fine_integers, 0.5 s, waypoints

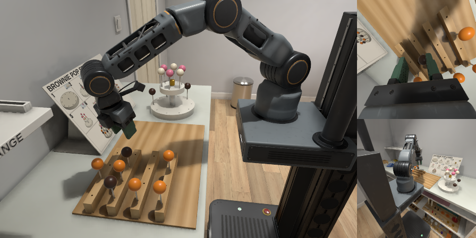R 540 219 170, -13 -28 -95, -90 43 0, 42. Base. Camera 295 760 539, 13 -85 -50, -99 -14 -1
53986,21869,16999,15365,-24231,2444,4154,0,0,0

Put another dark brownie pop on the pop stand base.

53750,25038,14394,16165,-23858,2524,4213,19,0,3
